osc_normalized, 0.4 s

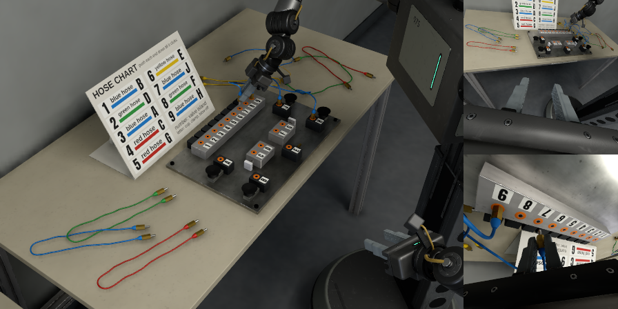R 497 -401 97, 57 0 -82, 1 100 0, 13. L 385 435 330, 30 -81 -50, -94 -34 0, 40. Base. Camera 825 1119 1232, -14 -73 -67, -98 18 1

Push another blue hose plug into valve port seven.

[-0.006, 0.003, -0.057, 0.002, 0.109, 0.001, 0.99, 0.000, 0.000, 0.000, 0.000, 0.000, 0.000, 0.26, 0.000, 0.000, 0.000]
